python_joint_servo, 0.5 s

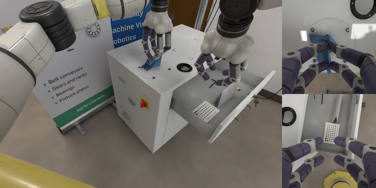R joints 136 15 -129 102 -71 65 6, 733 -144 1001, 34 -15 -93, -42 -91 0, 28, tips 29 -27 235, 29 26 234, -29 27 235, -29 -27 235. L joints 98 12 -87 52 -88 98 -85, 907 162 947, 1 1 -100, -57 -82 -1, 0, tips 30 11 234, 29 -14 234, -29 -13 234, -29 12 234. Torso joints 530. Camera 149 23 1397, 67 20 -71, 29 -96 0
right.servo_j([2.379, 0.263, -2.249, 1.781, -1.234, 1.134, 0.101])
right.gripper.move(0.028)
right.move_thumb(0.029, -0.027, 0.235)
right.move_index(0.029, 0.026, 0.234)
right.move_middle(-0.029, 0.027, 0.235)
right.move_ring(-0.029, -0.027, 0.235)
left.servo_j([1.704, 0.217, -1.520, 0.904, -1.532, 1.709, -1.484])
left.gripper.move(0.000)
left.move_thumb(0.030, 0.011, 0.234)
left.move_index(0.029, -0.014, 0.234)
left.move_middle(-0.029, -0.013, 0.234)
left.move_ring(-0.029, 0.012, 0.234)
torso.move(0.530)

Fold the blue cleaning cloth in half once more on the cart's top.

right.servo_j([2.379, 0.262, -2.249, 1.780, -1.234, 1.134, 0.101])
right.move_thumb(0.030, -0.027, 0.235)
right.move_ring(-0.029, -0.026, 0.235)
left.servo_j([1.664, 0.215, -1.520, 1.029, -1.529, 1.675, -1.359])
left.move_thumb(0.030, -0.008, 0.225)
left.move_index(0.029, 0.015, 0.221)
left.move_middle(-0.029, 0.013, 0.221)
left.move_ring(-0.029, -0.013, 0.221)
